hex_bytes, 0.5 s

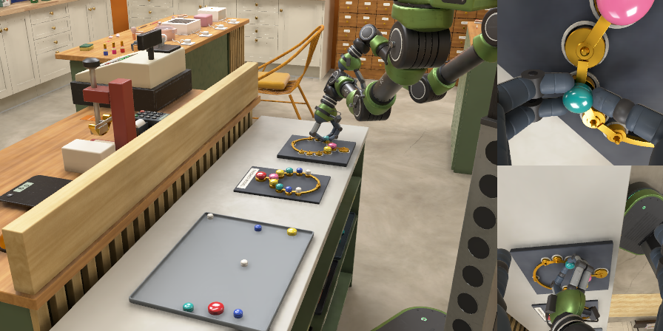R 392 616 2106, -8 97 -25, 95 0 -32, 126, tips 0 -75 146, 12 74 147, -12 74 147. L 298 765 1946, 8 100 4, -90 9 -42, 14, tips 0 16 129, 12 -13 130, -12 -16 130. Base. Camera 1608, 0 41 91, 100 0 0

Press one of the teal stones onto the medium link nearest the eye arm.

8008008008008008000008008008008008008008008008007FF8047F8800800800FF7800800800800800800800800800800800800
